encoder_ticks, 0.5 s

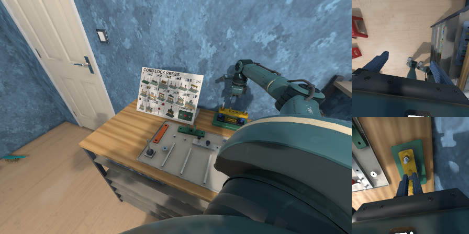R joints 40 82 -33 54 81 -92 -58, 340 -710 962, 0 0 -100, 44 -90 0, 12. L joints 98 75 -79 128 94 -99 63, 365 301 1076, 17 3 -98, 17 -99 0, 110. Torso joints 415. Base. Head -42 38. Camera 93 -58 1355, 58 -53 -62, -67 -74 0
2503,2986,1670,2661,2972,998,1393,12,3160,2899,1154,3510,3123,920,2770,110,415,0,0,2048,1570,2482

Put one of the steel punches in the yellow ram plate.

2491,2984,1667,2661,2978,1011,1394,0,3160,2899,1154,3510,3123,920,2770,110,415,0,0,2048,1571,2482
